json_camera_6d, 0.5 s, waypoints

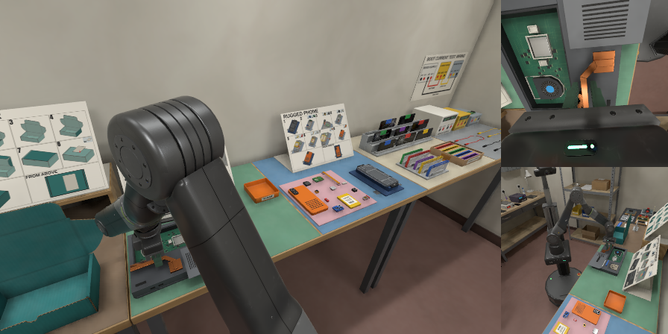R -277 273 714, -3 83 56, 45 51 -73, 22. Base. Camera 659, 0 -85 -52
{"arm": {"position": [-0.277, 0.273, 0.714], "rotation": [0.894, -0.230, 0.385, 0.447, 0.512, -0.733], "gripper": 0.022}, "base": [0.000, 0.000, 0.000]}

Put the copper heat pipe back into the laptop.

{"arm": {"position": [-0.277, 0.270, 0.713], "rotation": [0.894, -0.229, 0.385, 0.447, 0.513, -0.732], "gripper": 0.000}, "base": [0.000, 0.000, 0.000]}
